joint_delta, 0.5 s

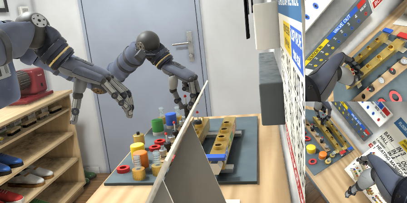R joints 67 66 -61 134 -121 79 -127, 458 -219 214, 0 0 -100, 98 20 0, 96, tips 15 -12 123, 21 106 124, 4 106 125, -13 107 122, -28 104 102. L joints 48 25 -40 95 35 -83 23, 619 126 136, 0 0 -100, -95 30 0, 13, tips 15 -32 124, 24 -61 125, 6 -60 125, -10 -42 56, -22 -41 51. Torso joints 755. Base. Camera 688 -990 399, -15 97 -21, 98 12 -14

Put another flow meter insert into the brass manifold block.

R500501500500501499500500t500500500 L514447473426483544476487t501486495i499508497m500506497r500501500l501501501 B500500500
